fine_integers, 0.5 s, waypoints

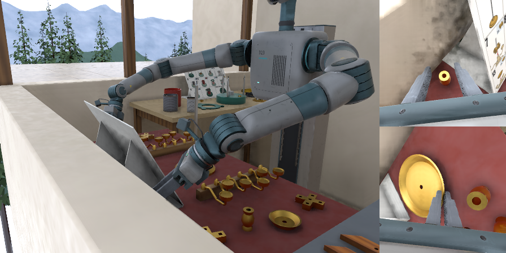R 723 -398 19, 37 37 -85, -61 -60 -52, 7. L 863 253 89, 50 -50 -70, -71 -71 1, 56. Base. Camera 1184 852 463, -57 -78 -26, -81 59 1
72278,-39773,1930,-24187,10056,-2793,726,86293,25250,8939,24521,-10132,10165,5571,0,0,0

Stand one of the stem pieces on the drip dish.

71751,-39111,10117,-23410,9237,-3148,0,86284,25225,8959,24520,-10131,10169,5571,-2,0,-1
